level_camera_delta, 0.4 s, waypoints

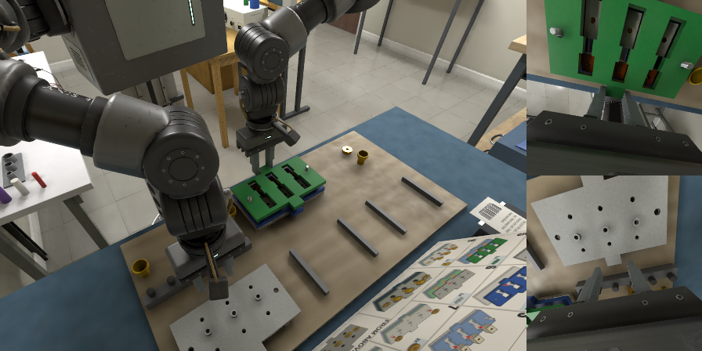R -89 487 232, 0 100 0, -82 0 -57, 44. L -5 491 522, 0 100 0, -82 0 -57, 29. Camera 554, 0 71 71, 100 1 0

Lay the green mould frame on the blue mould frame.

R500500500 L500510500498500499471
